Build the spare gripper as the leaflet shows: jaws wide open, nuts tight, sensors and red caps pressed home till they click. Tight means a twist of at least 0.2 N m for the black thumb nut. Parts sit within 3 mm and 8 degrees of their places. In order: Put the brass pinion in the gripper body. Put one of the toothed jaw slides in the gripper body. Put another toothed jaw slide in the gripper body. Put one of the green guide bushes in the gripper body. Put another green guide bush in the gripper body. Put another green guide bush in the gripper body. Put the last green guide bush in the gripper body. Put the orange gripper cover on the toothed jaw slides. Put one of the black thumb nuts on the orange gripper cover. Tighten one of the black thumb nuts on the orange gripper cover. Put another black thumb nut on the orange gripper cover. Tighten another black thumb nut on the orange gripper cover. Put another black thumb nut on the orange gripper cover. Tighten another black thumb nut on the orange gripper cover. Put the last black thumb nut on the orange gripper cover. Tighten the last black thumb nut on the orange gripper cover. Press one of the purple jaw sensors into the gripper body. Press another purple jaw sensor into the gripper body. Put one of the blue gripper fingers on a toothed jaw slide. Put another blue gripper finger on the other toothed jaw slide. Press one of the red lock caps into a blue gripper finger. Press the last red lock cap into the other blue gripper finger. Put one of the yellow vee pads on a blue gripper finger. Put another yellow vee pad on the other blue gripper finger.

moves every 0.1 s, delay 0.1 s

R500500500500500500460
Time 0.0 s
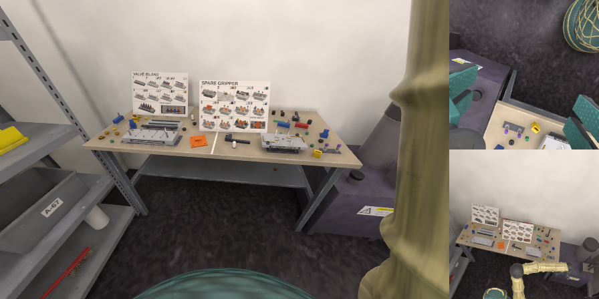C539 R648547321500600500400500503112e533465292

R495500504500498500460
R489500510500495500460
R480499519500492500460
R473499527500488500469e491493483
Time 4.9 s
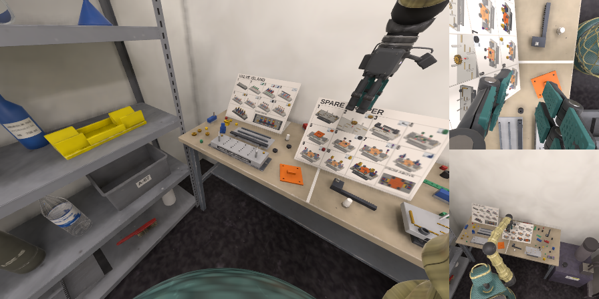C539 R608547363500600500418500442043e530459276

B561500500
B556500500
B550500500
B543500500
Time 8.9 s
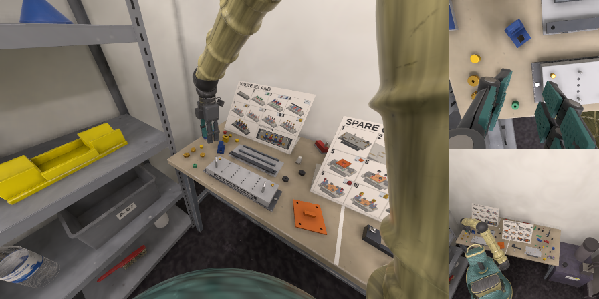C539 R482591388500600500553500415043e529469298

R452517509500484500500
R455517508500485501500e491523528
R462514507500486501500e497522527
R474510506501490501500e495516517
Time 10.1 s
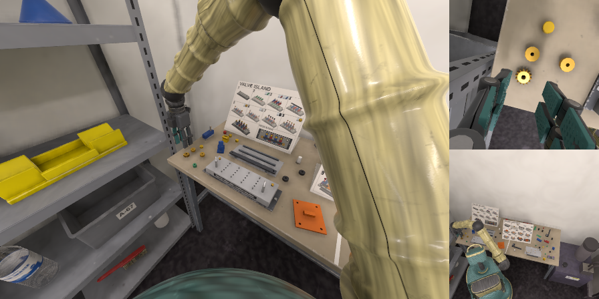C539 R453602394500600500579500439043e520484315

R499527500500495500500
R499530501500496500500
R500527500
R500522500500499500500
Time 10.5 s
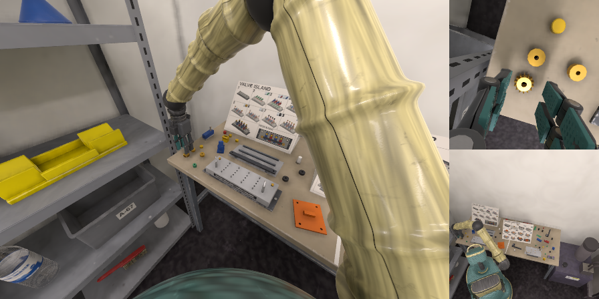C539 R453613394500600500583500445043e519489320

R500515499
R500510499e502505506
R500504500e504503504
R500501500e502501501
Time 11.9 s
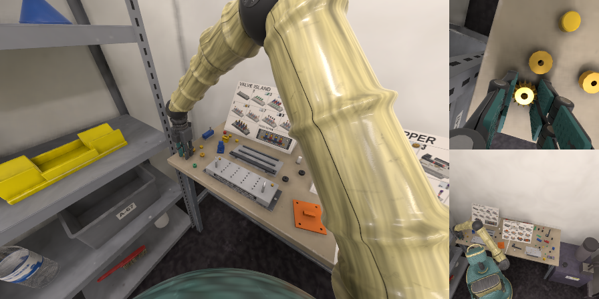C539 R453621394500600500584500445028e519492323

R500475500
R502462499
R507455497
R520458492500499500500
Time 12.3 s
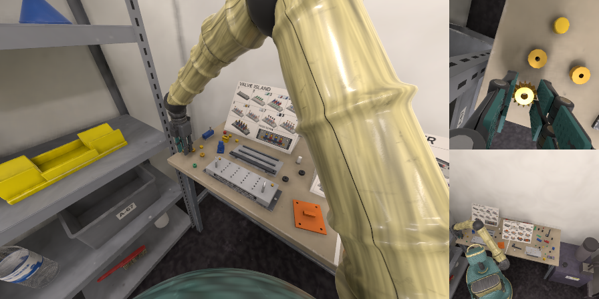C539 R453611394500600500584500446028e522488320

R533467486
R542478482500499500500
R547486480500498500500
R548491480499498499500e536481480
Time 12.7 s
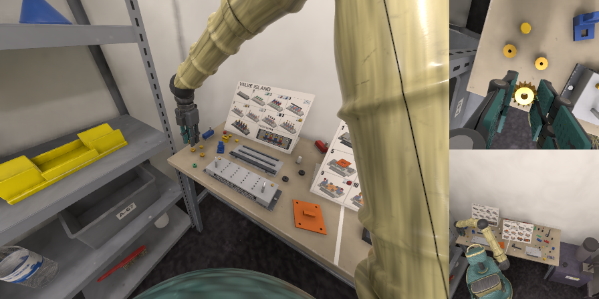C539 R466596388500600501585501447028e535477311

R549493480499498499500e535483480
R549494479499498499500e536484479
R549493479
R549493480500498499500
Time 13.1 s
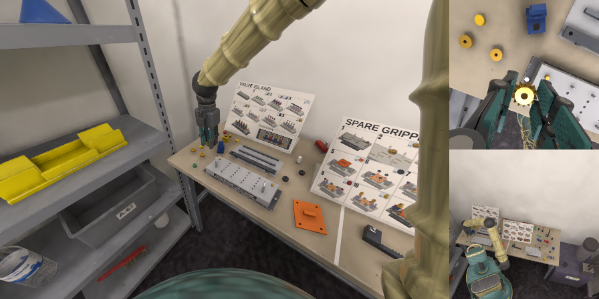C539 R487593379500600501586501449028e551469302

R548494480
R546494481499498499500
R541494483
R531496488500499500500
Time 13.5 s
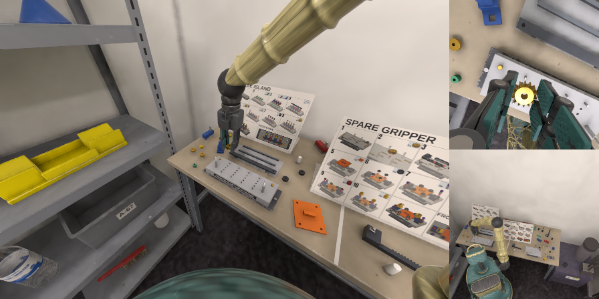C539 R508590370500600501588500452028e568464291

R519498492500499500500
R508499496
R502500499
hold
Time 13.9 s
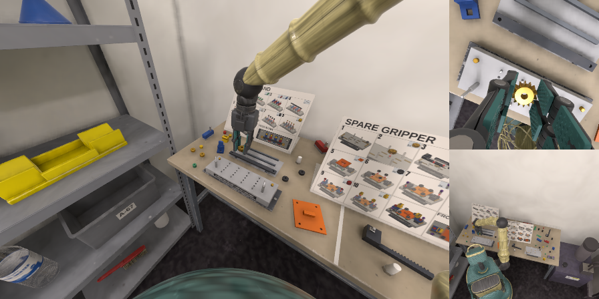C539 R517589365499600500588501453028e576463286

hold
hold
B501500495
B501500485
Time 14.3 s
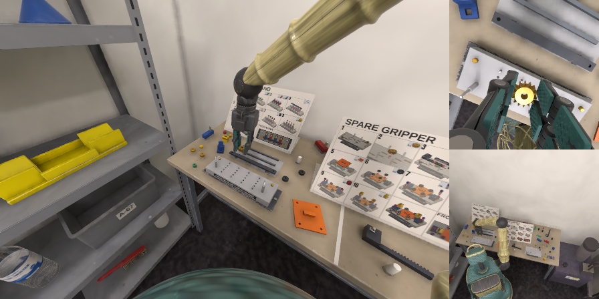C539 R518589365500600500588500453028e576463286

B500500474
R502499499 B500500464
B500500455
B500500447
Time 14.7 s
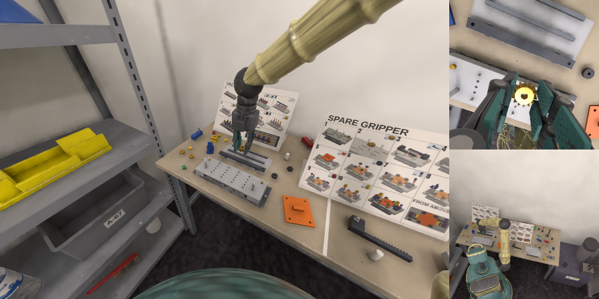C539 R518589365500600500588500453028e575463288

B500500440
B500500433
R501500500 B500500428
R501500500 B500500423
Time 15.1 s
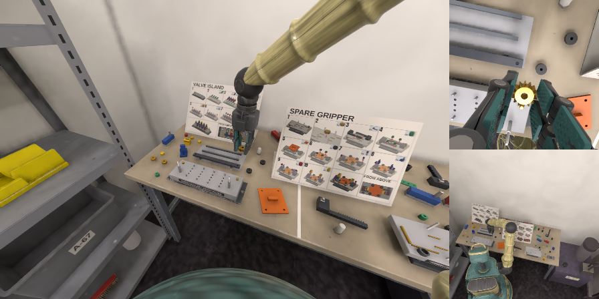C539 R518589365500600500588500453028e575463288

B500500422
R500499499 B500500421
Re495498498 B500500422
B500500425
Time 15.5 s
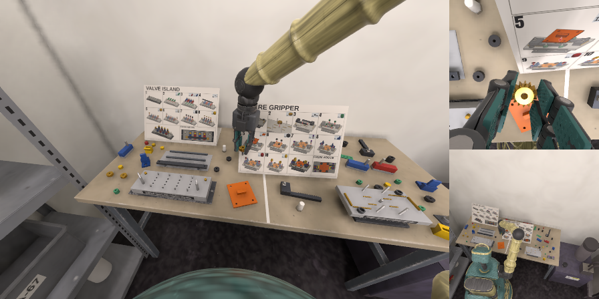C539 R518589365500600500588501453028e575463288

B500500428
B500500433
B500500440
B500500448
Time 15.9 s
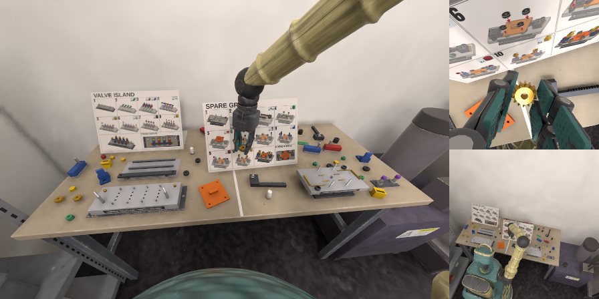C539 R518589365500600500588501453028e574462287

R498499500500500499500 B500500456
B500500465
R498500500 B500500475
B500500486
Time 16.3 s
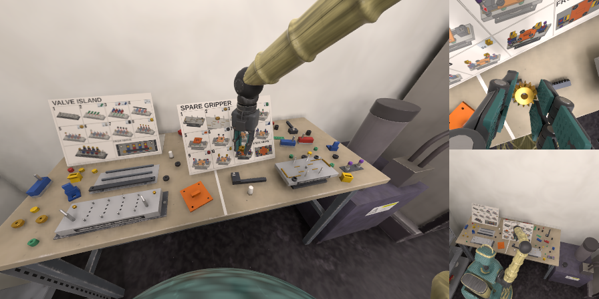C539 R518589365500600500588500453028e575462286

R498500500
hold
hold
hold
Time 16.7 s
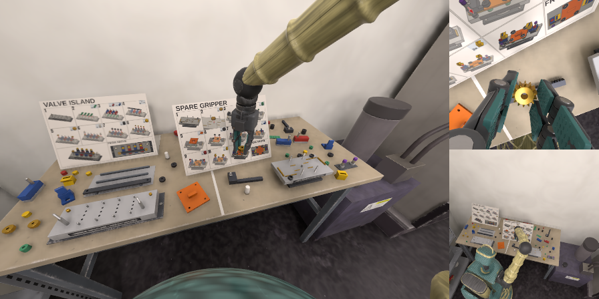C539 R518589365500600500588500453028e575462286

R510501499
R522503499
R536504498500499500500
R546505498
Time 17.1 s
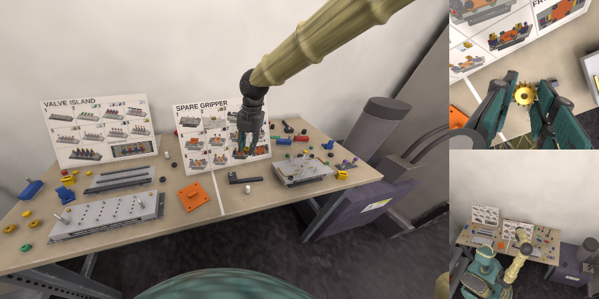C539 R524590365500600500588500453028e578462285

R550506497500498500500
R551507497
R552507497500499499500e531505487
R552507497500499499500e529506486
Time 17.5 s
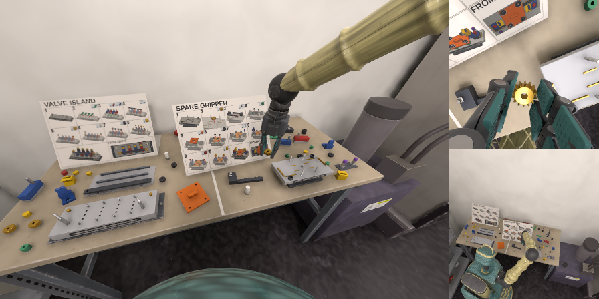C539 R546593363499600500589501455028e594465280

R552506496500499499500e531507485
R553506496500498499500e531509485
R551507497
R546507498500499499500
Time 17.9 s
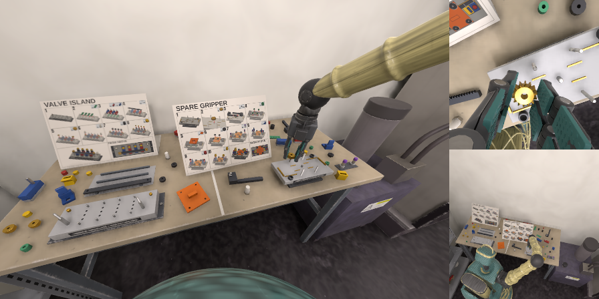C539 R569596361499600500590501457028e609469273

R531510498
R516513499
R505510500
R501505500
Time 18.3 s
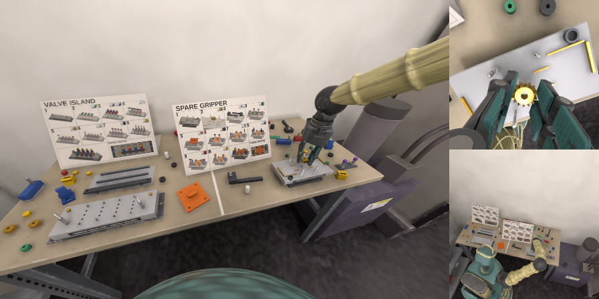C539 R581601361500600500591500458028e617472271

hold
hold
hold
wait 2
R499505499
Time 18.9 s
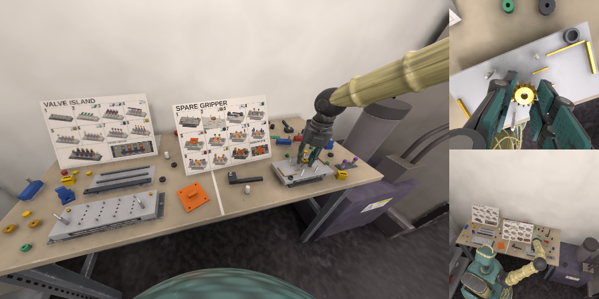C539 R581602361500600500591500458028e617472271

R498510498
R499511499
R500509500
R500508500
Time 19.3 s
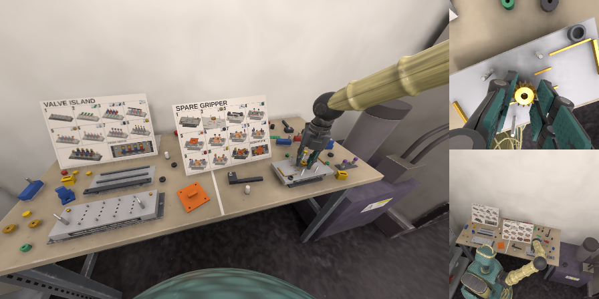C539 R581606360500600500591500458028e617473273

R500506500
R499503500
hold
hold
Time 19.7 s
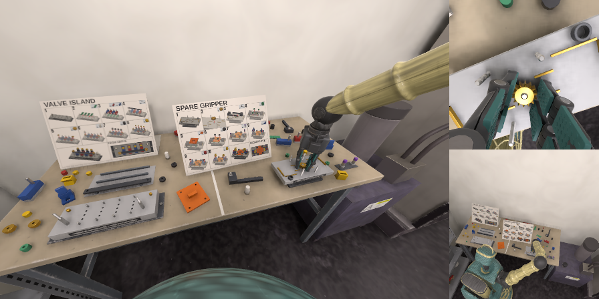C539 R581608360500600500591500458028e617474275

hold
R500500500500500500510
R500500500500500500508
hold
hold
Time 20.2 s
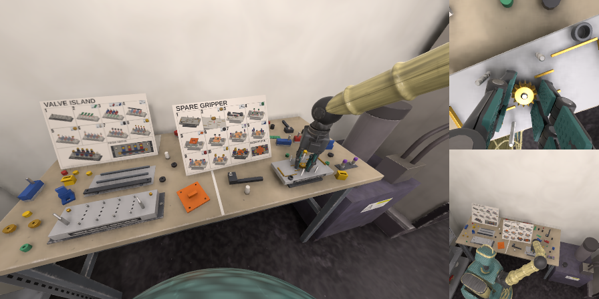C539 R581609360500600500591500458036e617474275

hold
hold
R500489500
R499476500
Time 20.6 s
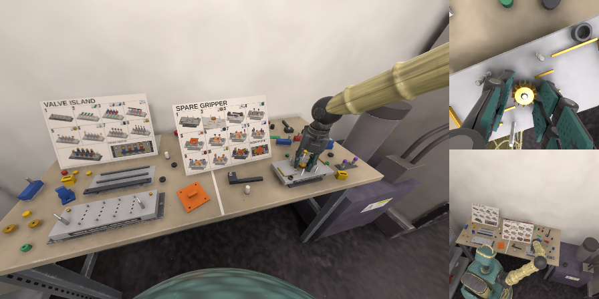C539 R581608360500600500591500458036e617474275

R494464499500502500500
R487460498500505500526
R471472497500511500500
R455488496499517500500
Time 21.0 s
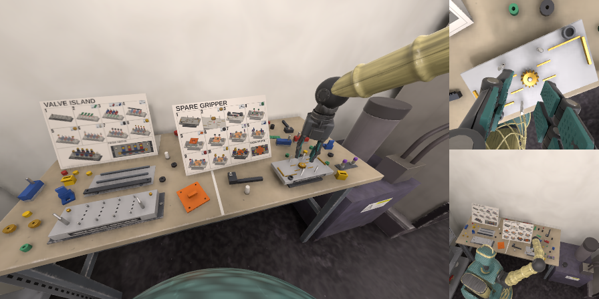C539 R577593360500600501588500452048e615470267

R448501496499520500500
R447508495500521500500
R449511494500521500500
R448511495500520501500e444489514
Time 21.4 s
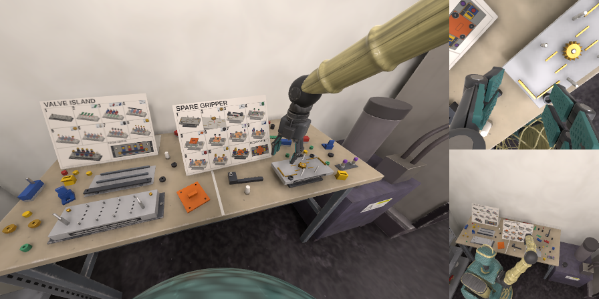C539 R555593358501600500570500428062e595462271

R447511496500520501500
R448511495500521501500
R447511494500521501500
R448511495500520501500
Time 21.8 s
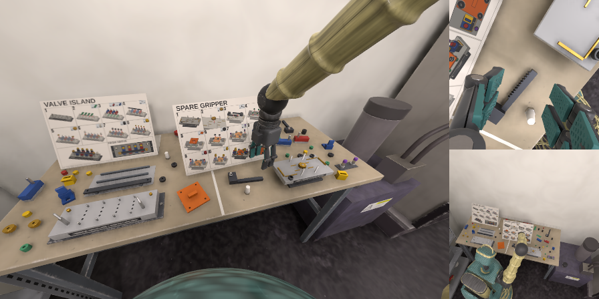C539 R532598356501600500544500410062e570458277

R452510495500519501500
R457510496500518501500
R468507497500513501500
R480505498500508501500e478502500
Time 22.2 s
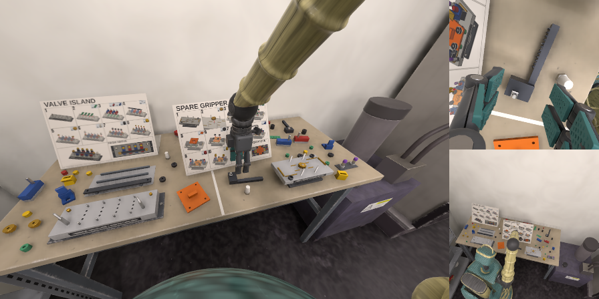C539 R513602355501600500518500402062e548458279

R491502499500504501500e489501499
R496500499e498500500
R499500500
hold
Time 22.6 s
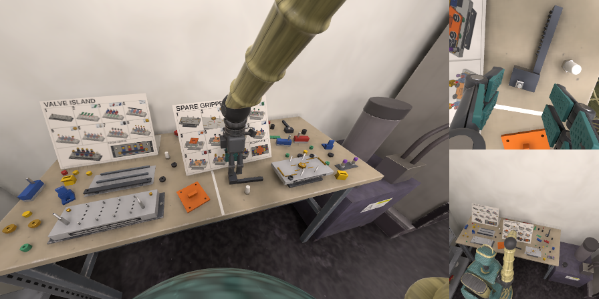C539 R508603354500600500513500401062e542458279

hold
hold
R500508499
R500516499
R500523500
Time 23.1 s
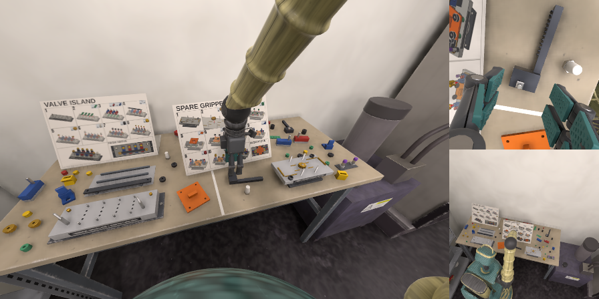C539 R509604355500600500513500401062e542458280

R499526500
R499524499
R500518499
R500512499
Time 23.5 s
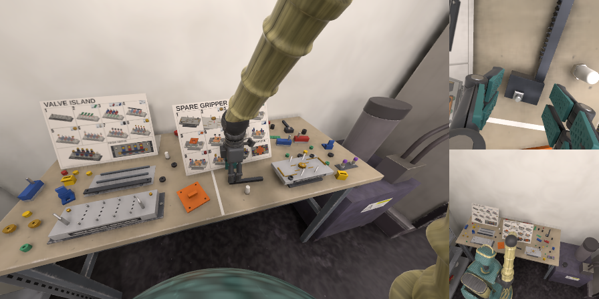C539 R508615354500600500513500401062e539462288

R500508500
R500504500
hold
hold
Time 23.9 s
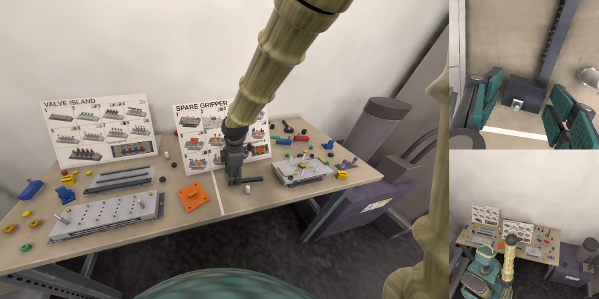C539 R509619354500600500513500401062e538464291

R500500500500500500460
R500500500500500500460
R500500500500500500460
R500500500500500500460
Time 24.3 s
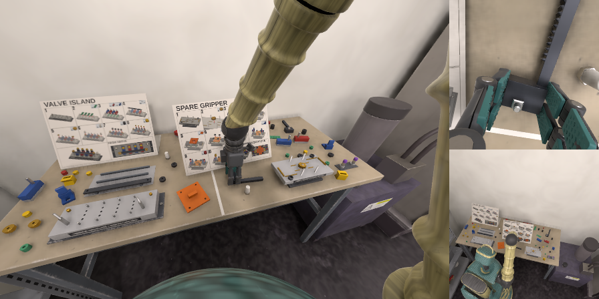C539 R509619354500600500513500401048e538464291

R500499500500500500490
R500499500500500500490
R500499500500500500490
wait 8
R499487500
R499473500
R501459499e508485469
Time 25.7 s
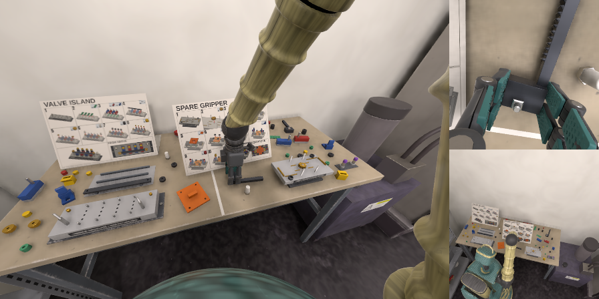C539 R509617354500600500513500401048e539463289

R503450499e511484464
R510447500e520484464
R521452501500499499500e527487468
R535469501500498500500e532492478
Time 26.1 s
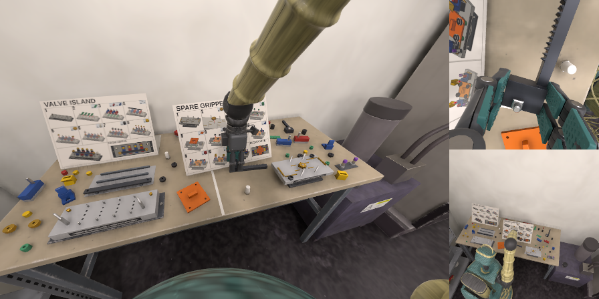C539 R511597354500600500513500401048e545456275

R546486501500497500500
R552500501500497499500
R553508501500497499500
R553511500500497499500
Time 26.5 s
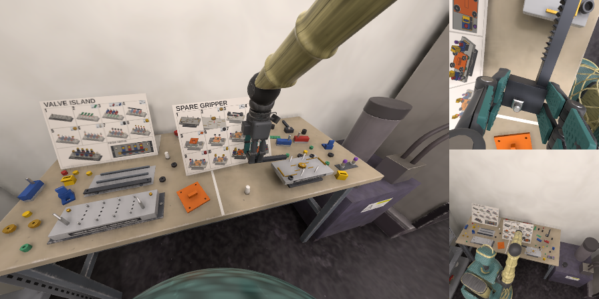C539 R529590354499600500516500401048e560454268

R553511500500497499500
R551511500500497499500e526504502
R547511500500498499500e521505503
R532513500e514505506
